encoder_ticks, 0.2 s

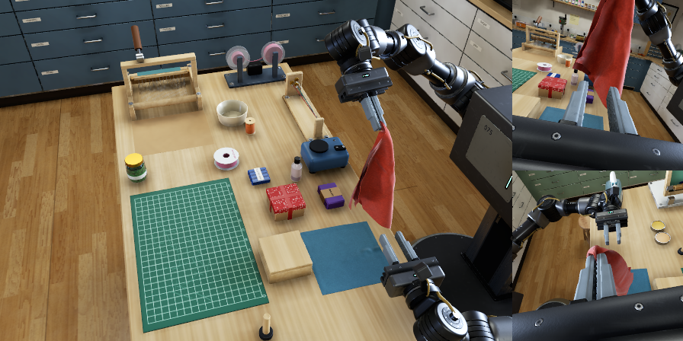R joints 129 0 -114 36 5 78 -54, 600 86 1202, -8 84 -53, 99 10 0, 2. L joints 97 51 -98 70 24 72 -66, 619 261 1022, -3 -100 3, -100 3 0, 26. Torso joints 474. Camera 1067 797 1816, -19 -71 -68, -97 26 0
3517,2051,749,2456,2102,2934,1439,2,3152,2632,928,2842,2326,2871,1293,26,474

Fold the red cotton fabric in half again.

3517,2051,749,2456,2103,2934,1439,4,3152,2632,928,2842,2326,2871,1293,26,474
